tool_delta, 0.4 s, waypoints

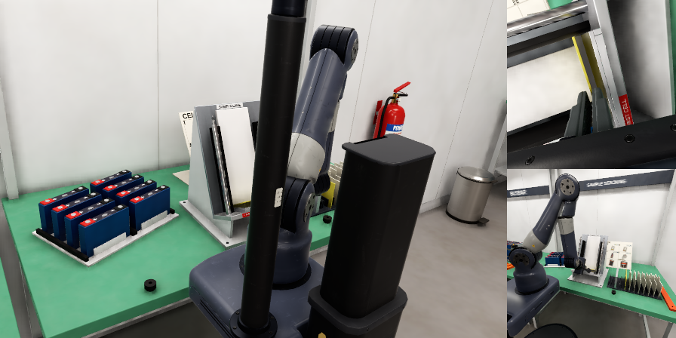R 87 572 1127, -47 56 68, 33 83 -46, 6. Base. Camera 704, 3 40 92, 100 -8 0

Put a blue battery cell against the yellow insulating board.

R500500479500500500502
